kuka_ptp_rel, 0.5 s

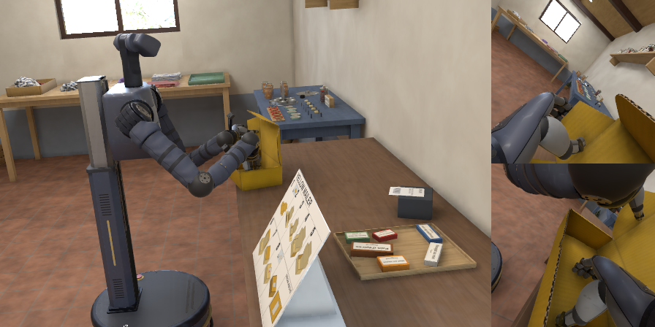R joints 43 21 -50 96 -113 76 145, 479 6 797, 1 1 -100, 4 100 1, 83, tips 15 -2 125, 21 96 125, 3 96 125, -13 97 121, -28 97 106. L joints 18 3 -38 109 101 108 -40, 519 218 955, 88 43 -17, 43 -90 -7, 41, tips 15 -18 124, 21 -74 126, 4 -75 125, -12 -75 122, -27 -77 109. Torso joints 632. Base. Camera 386 -2010 1517, 4 95 -31, 100 -6 -6

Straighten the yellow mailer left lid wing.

R: PTP_REL {A1 0.02, A2 -0.02, A3 0.00, A4 -0.06, A5 0.01, A6 0.00, A7 -0.03}
R: GRIP(84.1)
R: SET_thumb({thumb_x -0.9, thumb_y 0.9, thumb_z 0.5})
R: SET_middle({middle_x 0.9, middle_y 0.3, middle_z 0.5})
L: PTP_REL {A1 -3.14, A2 0.51, A3 -3.16, A4 3.83, A5 -0.01, A6 -1.57, A7 -0.21}
L: GRIP(40.8)
L: SET_ring({ring_x -0.6, ring_y -0.4, ring_z -1.0})
